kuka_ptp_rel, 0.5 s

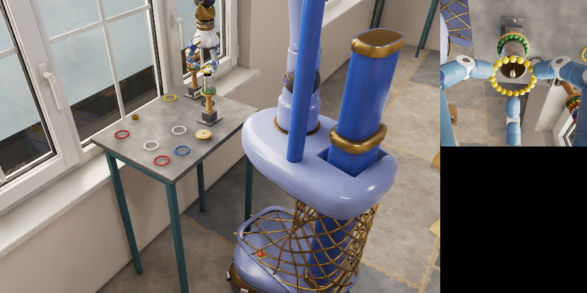R joints 33 4 56 115 -4 62 36, 391 125 1023, 0 0 -100, 98 -19 0, 49, tips 0 -34 136, 28 16 135, -28 16 135. Torso joints 499. Base. Camera -609 891 1609, 62 -51 -60, -64 -76 -2

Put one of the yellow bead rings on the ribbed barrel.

PTP_REL {A1 -0.67, A2 1.23, A3 -0.22, A4 1.47, A5 -1.28, A6 -2.22, A7 0.92}
GRIP(34.0)
SET_thumb({thumb_x 0.0, thumb_y 1.0, thumb_z -1.0})
SET_index({index_x 1.1, index_y -0.1, index_z 0.5})
